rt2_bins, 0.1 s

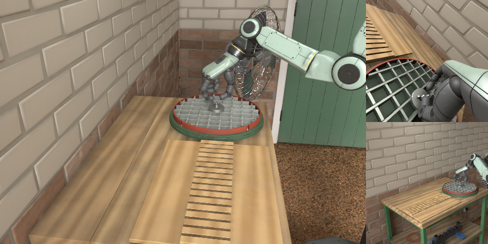R 486 -316 63, 0 0 -100, 100 7 0, 8, tips 22 37 129, 24 75 130, 8 52 90, -13 48 80. Base. Camera 776 733 514, -14 -88 -44, -99 16 -1

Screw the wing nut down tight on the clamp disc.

0 128 128 127 128 128 128 239 128 128 128 128 128 128 128 128 128 128 128 128 128 128 128
